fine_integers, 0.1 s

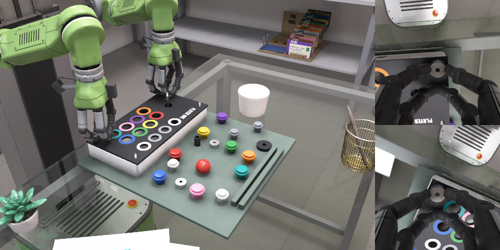R 350 -134 71, 0 0 -100, -43 90 0, 16, tips 18 -16 146, 18 16 146, -18 5 145, -18 -4 145. L 353 125 70, 0 0 -100, 10 99 0, 16, tips 18 16 145, 18 -16 145, -18 -4 146, -18 6 146. Base. Camera 912 -600 551, -47 69 -55, 84 55 -2
34976,-13394,7098,-6863,30639,35,1635,1848,-1591,14564,1842,1644,14621,-1842,499,14476,-1842,-444,14524,35343,12477,7009,-1613,-31334,-41,1640,1840,1623,14528,1842,-1617,14549,-1842,-374,14625,-1842,556,14602,0,0,0

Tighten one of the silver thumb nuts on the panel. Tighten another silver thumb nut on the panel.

35108,-14090,7154,-891,31390,29,182,1860,982,13232,1942,-2256,12421,-1842,-2841,12085,-1842,2930,12111,34969,11838,6965,-7562,-30448,-49,182,1844,-824,13293,1842,1965,12412,-1842,3330,11875,-1842,-3119,11952,4,-13,-2
